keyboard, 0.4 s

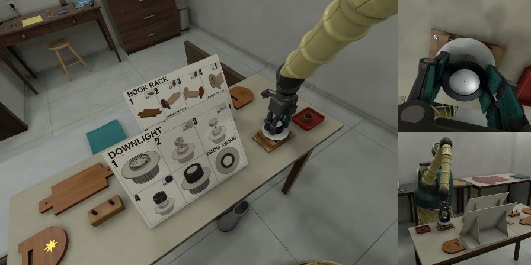R 247 604 533, 0 100 0, 87 0 49, 57. Camera 680, -8 75 65, 99 11 0

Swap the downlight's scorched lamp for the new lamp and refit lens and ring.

> r1 z17
